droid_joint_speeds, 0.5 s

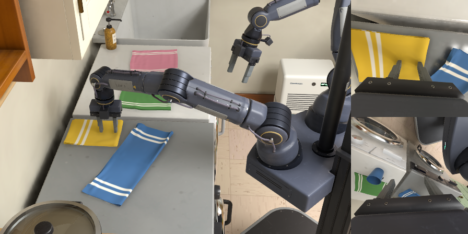R joints -19 22 25 107 -15 52 -29, 357 51 181, 6 33 -94, -99 17 0, 80. L joints 34 55 21 44 -37 77 119, 584 502 23, 0 0 -100, -70 -71 0, 44. Torso joints 492. Camera -645 1219 1117, 61 -52 -60, -66 -75 -1

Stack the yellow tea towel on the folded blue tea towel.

[0.00, 0.00, 0.00, 0.00, 0.00, 0.00, 0.00, 0.27, 0.01, 0.02, -0.01, 0.00, 0.00, -0.03, 0.00, 0.63, 0.000]
